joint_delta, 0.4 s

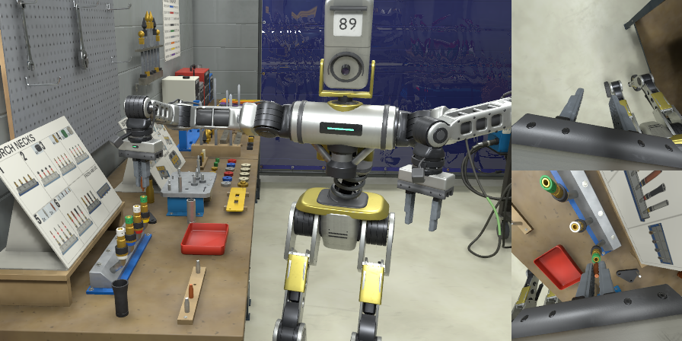R joints 123 95 -108 101 -90 105 9, 324 -509 186, 0 0 -100, -5 -100 0, 10. L joints 127 54 -121 119 -72 80 30, 375 223 182, 0 0 -100, -46 -89 0, 47. Torso joints 376. Base. Camera 1493 156 618, -92 -27 -29, -28 96 1

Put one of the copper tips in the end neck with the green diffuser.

R495501498502498492500490 L500500500500500500500500 B500500500
